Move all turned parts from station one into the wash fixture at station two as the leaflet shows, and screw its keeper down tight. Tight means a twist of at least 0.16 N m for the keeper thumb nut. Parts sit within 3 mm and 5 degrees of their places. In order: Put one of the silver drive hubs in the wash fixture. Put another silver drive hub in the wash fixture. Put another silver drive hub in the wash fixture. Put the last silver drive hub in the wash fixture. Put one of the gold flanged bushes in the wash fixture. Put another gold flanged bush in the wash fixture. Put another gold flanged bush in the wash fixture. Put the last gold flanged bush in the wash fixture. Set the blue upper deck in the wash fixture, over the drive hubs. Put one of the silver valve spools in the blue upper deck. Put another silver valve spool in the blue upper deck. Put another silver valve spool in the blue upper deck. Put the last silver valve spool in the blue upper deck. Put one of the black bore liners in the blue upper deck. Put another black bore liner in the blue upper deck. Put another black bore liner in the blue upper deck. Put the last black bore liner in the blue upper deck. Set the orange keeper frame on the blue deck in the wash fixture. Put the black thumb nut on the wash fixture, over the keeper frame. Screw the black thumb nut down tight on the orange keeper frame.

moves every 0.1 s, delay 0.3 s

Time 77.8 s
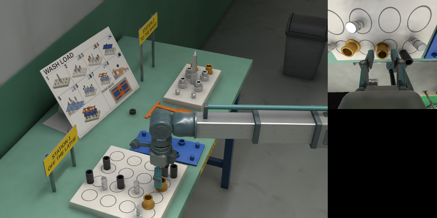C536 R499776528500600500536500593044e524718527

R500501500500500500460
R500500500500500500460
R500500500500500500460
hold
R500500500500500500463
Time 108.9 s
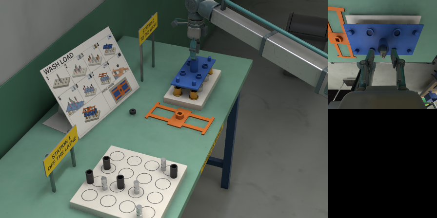C536 R534745686500600500532500595043e551691668

R483505431500501500489
R483511429
R482514428
R482515428
R482515428
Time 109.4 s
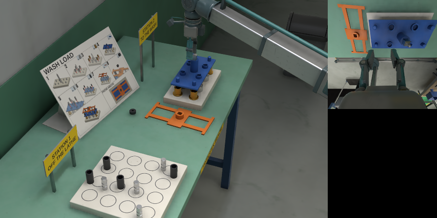C536 R529737665500600500533500594043e547685649

R482516428500501500500
R482516428
R482516428
R482515428
R482515428
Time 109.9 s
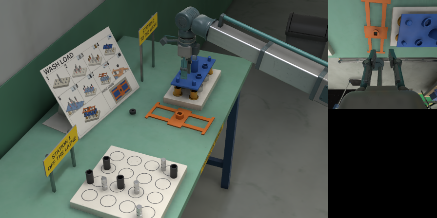C536 R523742640500600500533500594032e543690623

R482515428499501500500
R482516428
R482516428
R483516428
R483515428
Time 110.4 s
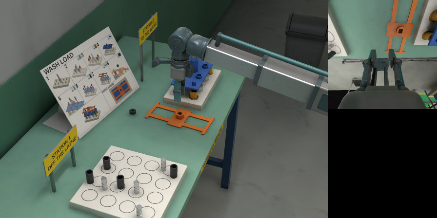C536 R515749608500600501534499594032e537695598

R483515428500501500500
R482515428
R482515428
R483516431
R484518437
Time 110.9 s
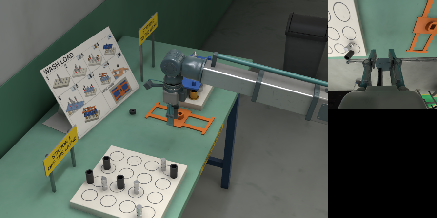C536 R508755580500600500535500594032e532701573

R488519450
R492518467
R496514482
R498509492
hold
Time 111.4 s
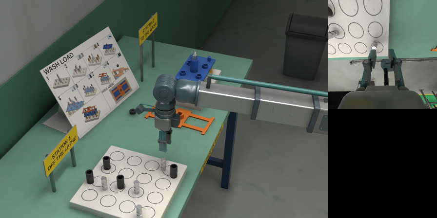C536 R502762554500600501536499593032e527707550

hold
hold
hold
R500507500
R500515500
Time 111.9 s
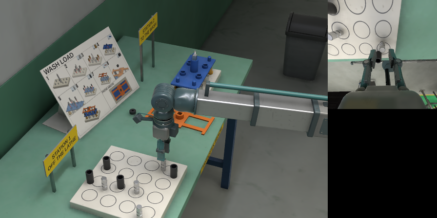C536 R501765549500600500536500593032e526710546

R500523500
R500526500
R500523500
R500519500
hold
hold
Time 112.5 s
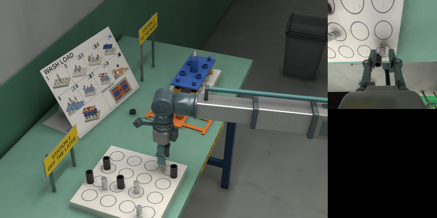C536 R501771549500600500536500593032e526715546

R500502500
R500501500500501500468
hold
hold
hold
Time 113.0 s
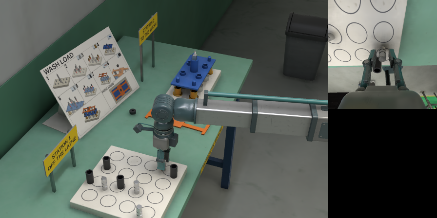C536 R501776549500600500536500593032e526719546

hold
hold
R500499500
R500492500
R500482500
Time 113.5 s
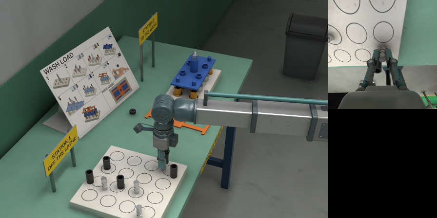C536 R501776549500600500536500593017e526719546

R500470500
R500462500
R500463500
R500471500
R500482500
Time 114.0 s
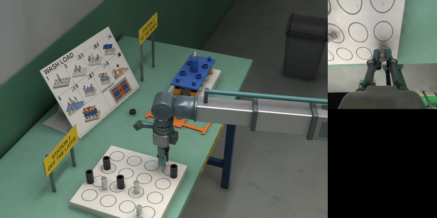C536 R501772549500600500536500593016e526715546

hold
hold
hold
hold
R501492505
